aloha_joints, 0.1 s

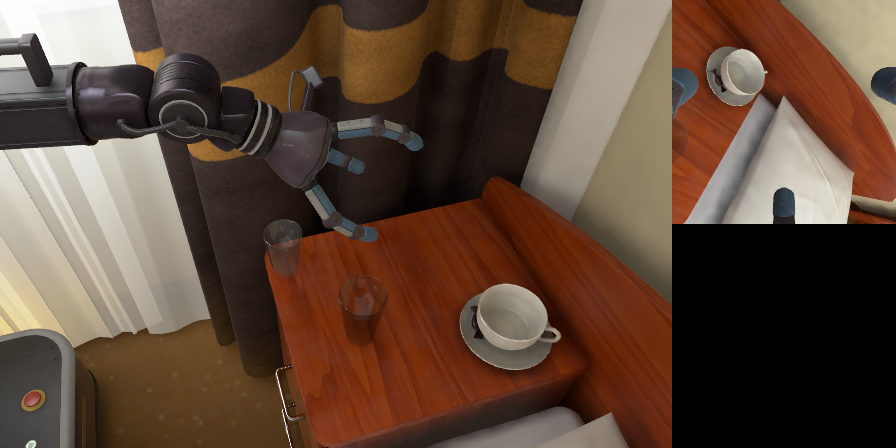R joints 11 80 94 0 -33 60, 855 -157 901, 82 -16 -55, 10 -90 42, 120, tips 0 -68 147, 59 34 147, -59 34 146. Torso joints 556. Camera 659 -625 1384, 20 64 -75, 96 -29 0
[0.192, 0.080, 0.094, -0.004, -0.577, 1.053, 0.84, 0.000, -0.068, 0.147, 0.059, 0.034, 0.147, -0.059, 0.034, 0.146, 0.556]

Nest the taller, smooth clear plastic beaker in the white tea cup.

[0.192, 0.080, 0.094, -0.004, -0.576, 1.053, 0.84, 0.000, -0.068, 0.147, 0.059, 0.034, 0.146, -0.059, 0.034, 0.146, 0.528]
